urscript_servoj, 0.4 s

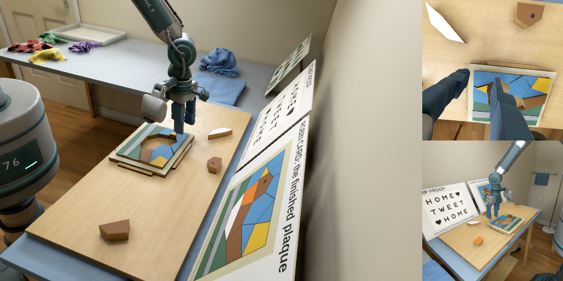R joints -41 41 103 0 36 -142, 446 365 84, 0 0 -100, 6 -100 0, 45. Torso joints 255. Camera 887 -199 554, -41 71 -58, 83 55 9
servoj([-0.7195, 0.7137, 1.7934, 0.0060, 0.6284, -2.4825])
rq_move(126)
set_torso([0.255])

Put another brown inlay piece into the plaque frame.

servoj([-0.6773, 0.7407, 1.7342, 0.0055, 0.6636, -2.2265])
